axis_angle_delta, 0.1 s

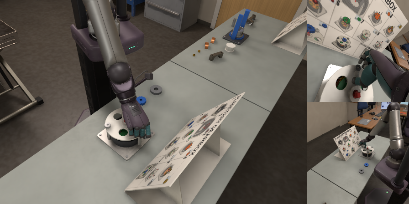R 534 -97 864, 0 0 -100, 100 1 0, 15, tips 17 26 107, 17 68 108, 6 44 74, -10 41 65, -22 40 59. Base. Camera 941 -363 1518, -56 43 -71, 56 83 7

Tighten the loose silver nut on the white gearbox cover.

position: 0.0 -0.1 0.0; gripper: 1.3; thumb: 0.0 0.2 0.0; index: 0.0 -0.3 0.0; middle: 0.0 0.0 0.0; ring: 0.0 0.0 0.0; little: 0.1 0.0 0.0
base: 0.0 0.0 0.0
